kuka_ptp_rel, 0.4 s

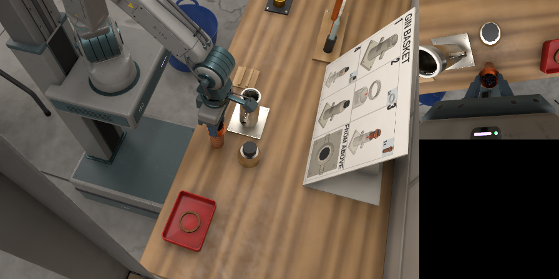R joints 52 16 36 117 -13 50 -4, 450 -148 97, 0 0 -100, -9 -100 0, 38. Torso joints 429. Camera 610 -613 889, -18 46 -87, 95 30 -4

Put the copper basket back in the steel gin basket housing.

PTP_REL {A1 0.60, A2 -1.54, A3 0.38, A4 -0.74, A5 1.34, A6 1.89, A7 -1.19}
GRIP(0.4)
